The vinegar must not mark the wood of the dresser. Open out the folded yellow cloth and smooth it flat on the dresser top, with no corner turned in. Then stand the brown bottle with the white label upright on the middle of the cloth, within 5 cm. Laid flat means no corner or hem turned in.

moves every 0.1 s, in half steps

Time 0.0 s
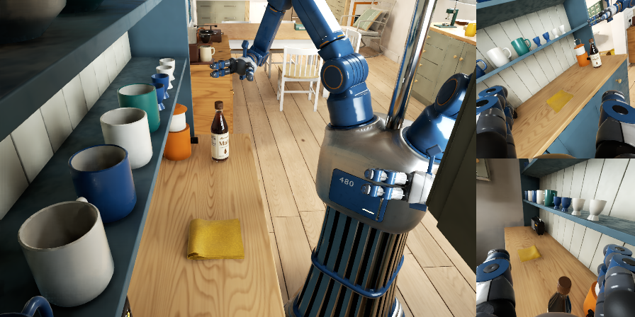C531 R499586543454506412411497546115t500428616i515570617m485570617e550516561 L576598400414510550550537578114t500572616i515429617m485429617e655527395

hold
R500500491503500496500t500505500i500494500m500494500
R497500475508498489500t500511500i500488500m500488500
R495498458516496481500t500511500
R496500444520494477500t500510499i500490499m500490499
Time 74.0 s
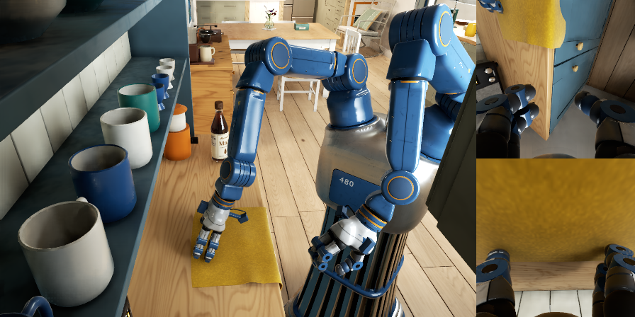C531 R479662425459591492506494400115t500429616i516571617m485569619e522555474 L554642380447582479581557517047t500536616i515466617m485466617e594530428

R491498500
R497498499
hold
hold
hold
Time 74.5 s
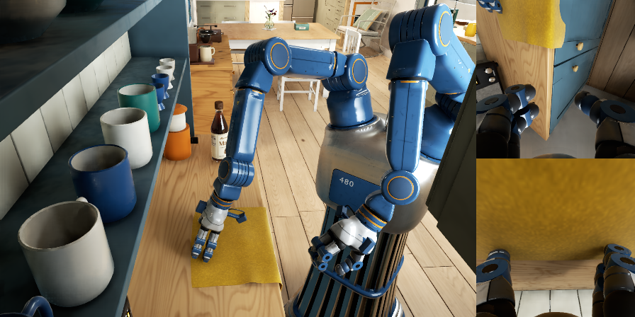C531 R479662425459591492506494400115t500429616i516571618m485569619e522555474 L554642380447582479581557517047t500536616i515466617m485466617e594530428

Rt500500499
hold
hold
R501504502t500499500
R501506502
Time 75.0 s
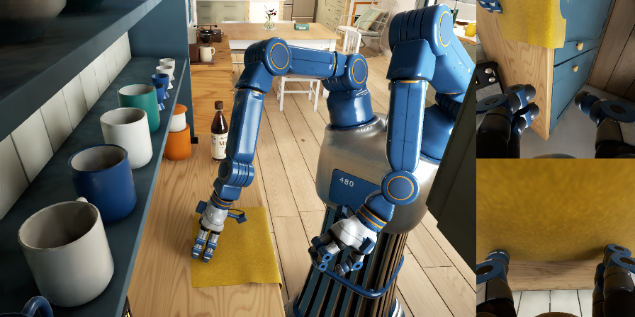C531 R479662425459591491506493400115t500428615i515571618m485569619e522555474 L554642380447582479581557517047t500536616i515466617m485466617e594530428

R501506502
hold
L500500500
Ri500500499
hold
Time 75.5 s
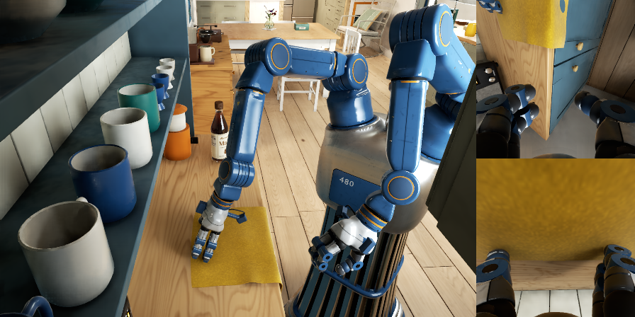C531 R479662425459591492507494400115t500428616i515571617m485569619e522555474 L554642380447582479581557517047t500536616i515466617m485466617e594530428

R496506502
R493506503i500499500
R486506502
R479506501
R470506501
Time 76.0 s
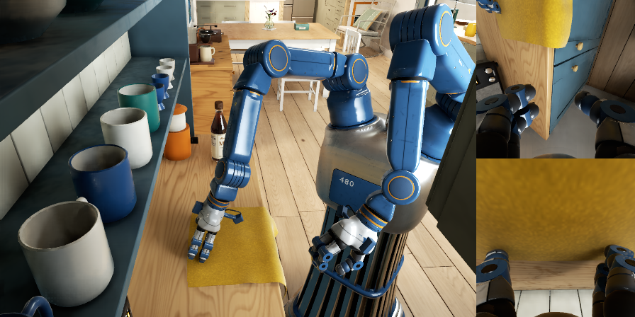C531 R476662425459591492506494400115t500427615i515571617m485569619e521557475 L554642380447582479581557517047t500536616i515466617m485466617e594530428

R461508503
R459506502i501499501
R458506500t500502501
R455506499
R455506499t500502501
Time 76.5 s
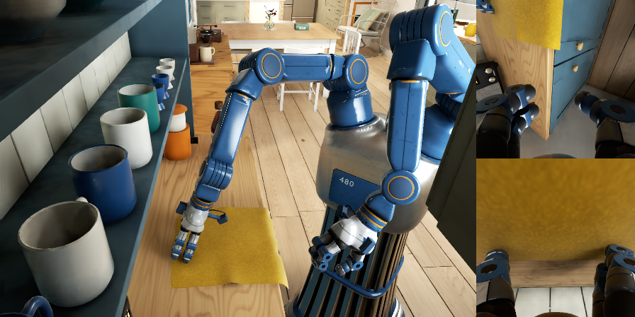C531 R465662424459591492506494400115t500427615i516571617m485569619e518563477 L554642380447582479581557517047t500536616i515466617m485466617e594530428

R456506501t500502501i500498501
R458506500t500502501
R462506500
R466504499
R473504500
